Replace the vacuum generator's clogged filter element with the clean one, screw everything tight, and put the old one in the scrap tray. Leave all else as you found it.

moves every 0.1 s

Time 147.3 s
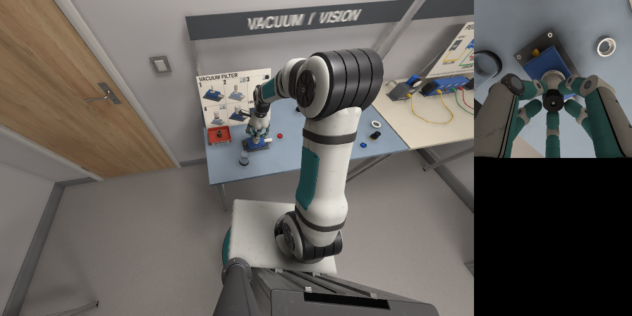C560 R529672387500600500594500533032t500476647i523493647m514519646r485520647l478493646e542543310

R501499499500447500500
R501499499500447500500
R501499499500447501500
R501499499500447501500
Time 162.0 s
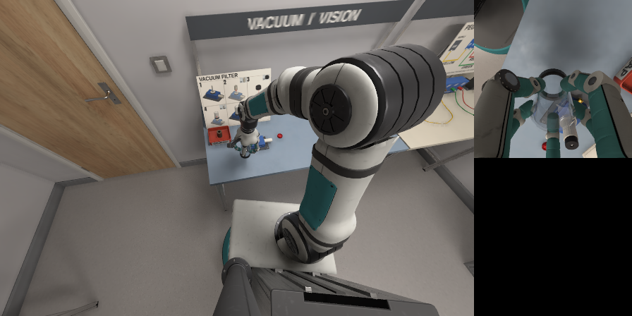C560 R513664361499600500518500598043t500471646i528490646m517524646r483525646l471490646e540533289

R517467527500482499500
R520473531499482499500
R521481533500484500500
R521491533500486500500
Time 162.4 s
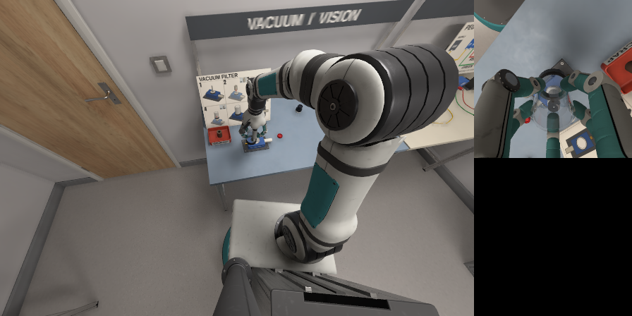C560 R521652374499600500492500600043t500471646i528490646m517524646r483525646l471490646e543534292

R519498530500488500500
R517501525500489500500
R513503518501492500500
R509506511501495499500i475511486m485478487r515476486l525510486
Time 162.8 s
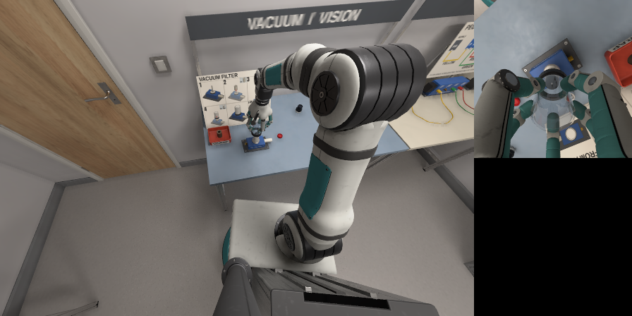C560 R528653385499600499476500597043t500471646i528490646m517524646r483525646l471490646e543537299

R505506506501497499500
hold
hold
R501498499
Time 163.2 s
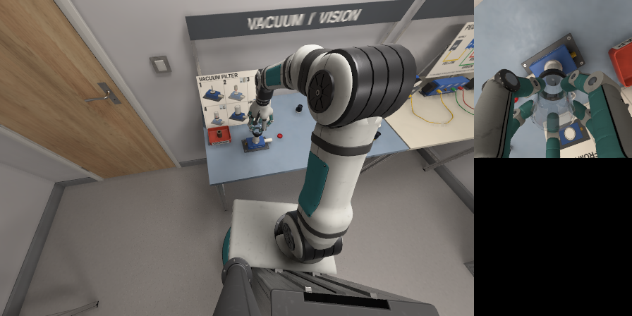C560 R529654387500600500473500596043t500471646i528491646m517524646r482524646l471490646e543538301

hold
R501502499
R501508499
R500514499
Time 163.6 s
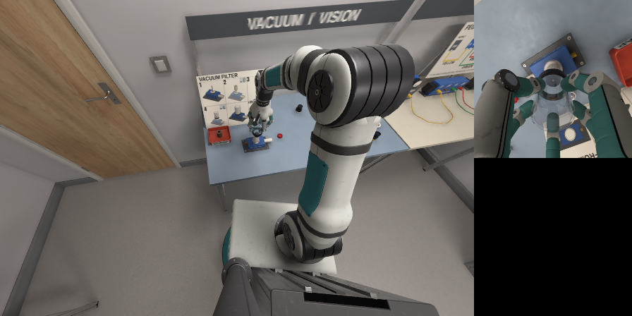C560 R529656388500600500473500596043t500471646i528491646m517524646r482524646l471490646e543539302

R500519498
R501521498
R501519499
R501517499
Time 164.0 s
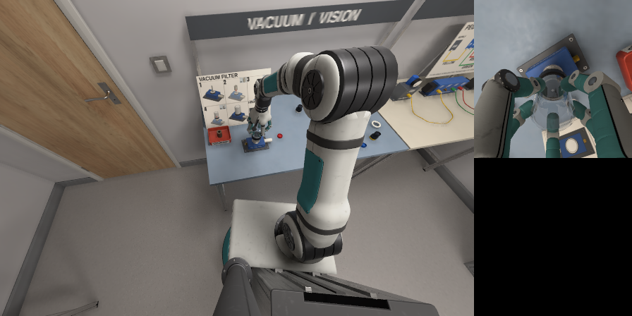C560 R529665387500600500473500596043t500471646i528491646m517524646r482524646l471490646e542541307

R501514498
R501512498
R501510499
R501507500
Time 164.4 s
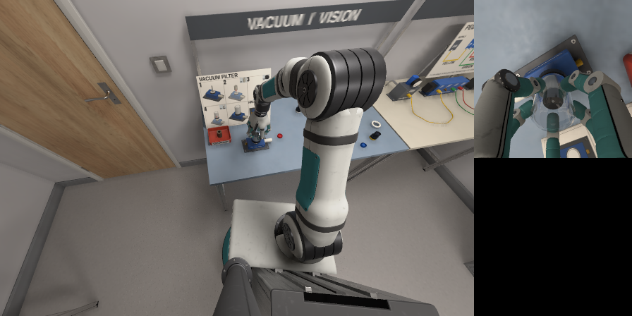C560 R529671387500600500473500596043t500471646i528491646m517524646r482524646l471490646e542543310

R501504499
R501502499
hold
hold
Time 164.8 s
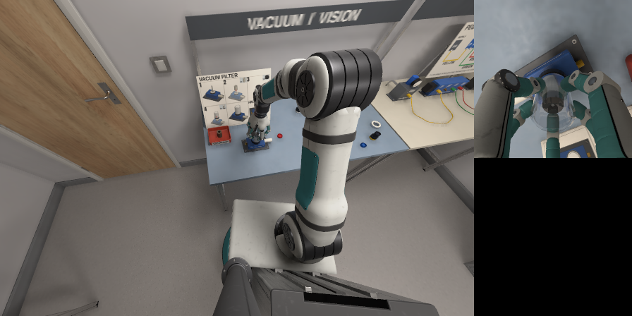C560 R529672387500600500473500596043t500471646i528491646m517524646r482524646l471490646e542544310

R501500499500505501500
R501500499500511501500
R501500499500520500500i475511486m486478486l525511486
R501500499500530500500
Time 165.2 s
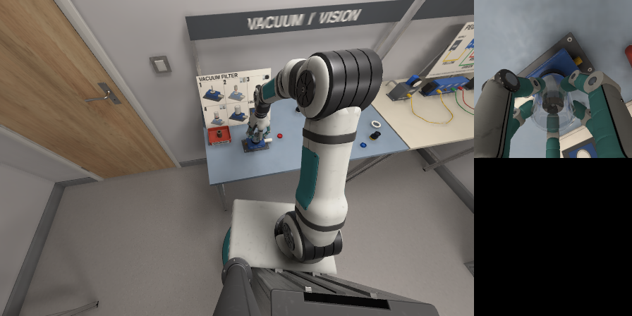C560 R529672387500600500489500599043t500471646i528491646m518524646r482524646l471490646e542544311

R501500499500540500500
R501500499500547500500
R501500499500551500500
R501500499500552500500
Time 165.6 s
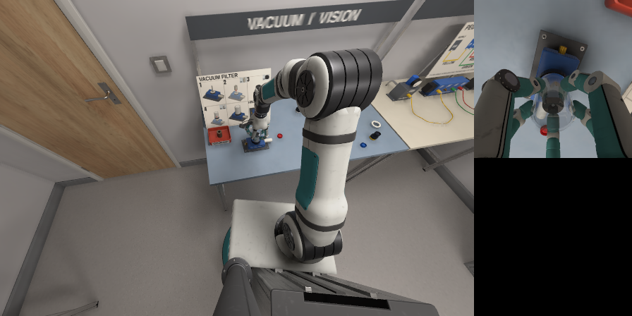C560 R529672387500600500553500585043t500471646i528491646m518524646r483525646l471491646e542544311

R501500499500551500500
R501500499500551500500
R501500499500551500500
R501500499500551500500
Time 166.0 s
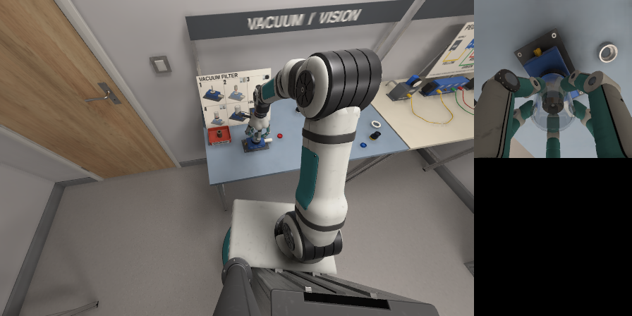C560 R529672387500600500597500524043t500471646i528491646m518524646r483525646l471491646e542544311

R501500499501552500500
R501500499501552500500
R501500499500551500500i475512486m485478486r514476486
R501500499500551500500
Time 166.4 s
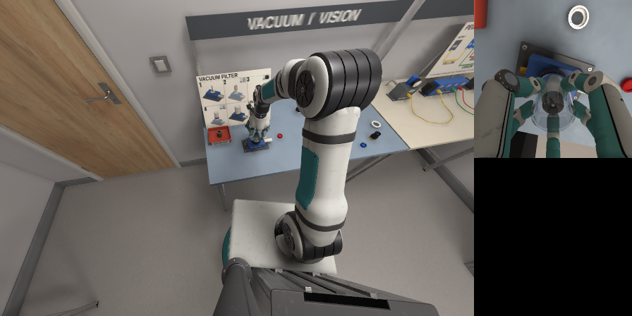C560 R529672388500600500587500450043t500471646i528491646m518524646r483525646l471491646e542544311

R501500499500551500500
R501500499500548500500
R501500499500530500500
R501500499500511500500
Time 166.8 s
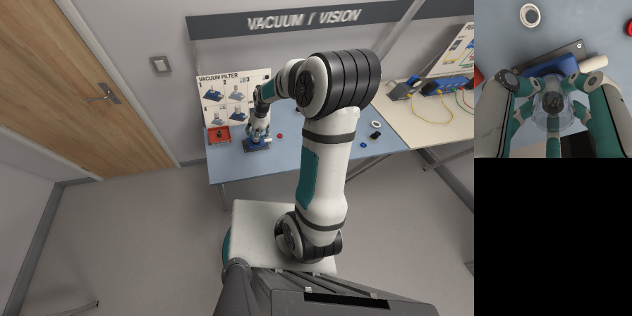C560 R529673388500600500540500408043t500471646i528491646m518524646r482524646l471491646e542544311

hold
hold
Rt500513494i481509491m489483490r511481490l520508490
R501500498500498500500t500505498i493503497m496494497r504493497l507503497
Rt500499500i500500501m500500501r500500501l500500501
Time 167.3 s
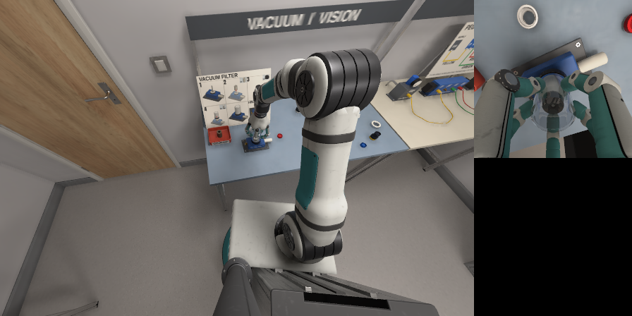C560 R529672388500600500539500408044t500471646i528491646m518525646r482525646l471490646e542544311

R501500499500498500500i501500500m501500500r500501500l499500500
R501500499500496500500t500499500m501500500
R501500498500493500500i501500499m500500499r500500499l499500499
R501500498500483500500t500497500i502499500m502502500r499502500l498500500
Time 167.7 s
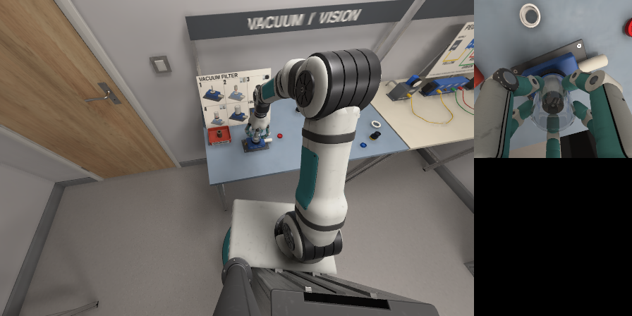C560 R529672388500600500543500410048t500469646i530490646m519526646r481526647l469489646e542544311

R501500499500471500500i502499500m502502500r499502500l498500500
R501499499500459500500l498500500
R501498499500451500500
R501498499500448501500i502500500r499501500
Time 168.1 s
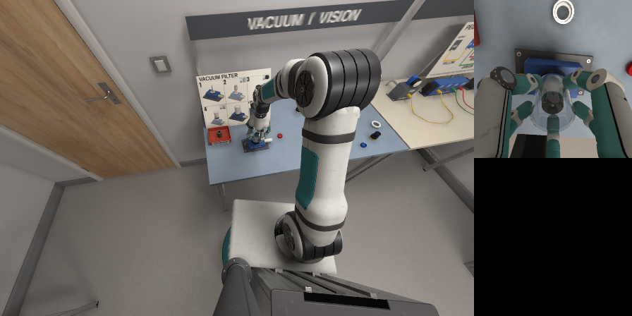C560 R529673387501600500585499447053t500466646i532489646m520528646r480528647l467489646e542544311

R501499499500448501500t500499500
R501499499500448500500
R501499499500447500500t500499501
R501499499500447501500
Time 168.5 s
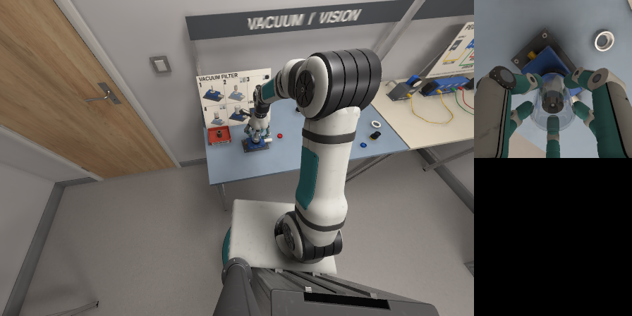C560 R529673387500600500597500523054t500465646i534489646m521528646r479529647l467489646e542544311

R501499499500447501500
R501499499500447500500
R501499499500447500500
R501499499500447500500
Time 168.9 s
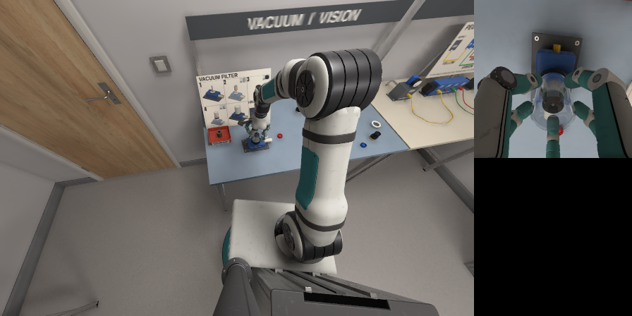C560 R529673387500600500552500585054t500465647i534489646m521528646r479529647l467489646e542544311

R501499499500448500500
R500499499500448500500
R500499499500447501500
R501499499500447501500
